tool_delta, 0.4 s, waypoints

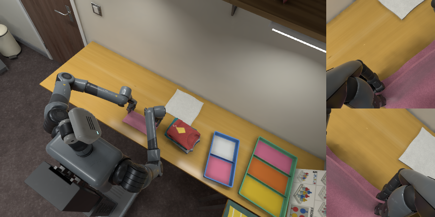R 69 1240 584, -25 88 -40, 37 47 80, 0, tips 15 41 123, 24 51 125, 6 52 126, -13 47 121. L -108 1239 683, -19 88 -43, -48 -47 -74, 0, tips 14 -41 122, 24 -52 123, 6 -52 126, -13 -48 121. Base. Camera 2115, 10 86 50, 99 -11 0

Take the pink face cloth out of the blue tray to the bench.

R498515508504499500501t508537479i498475487m500486493r500501500 L500485508496498500500t508467482i498518491m500514492r500500500 B500500500
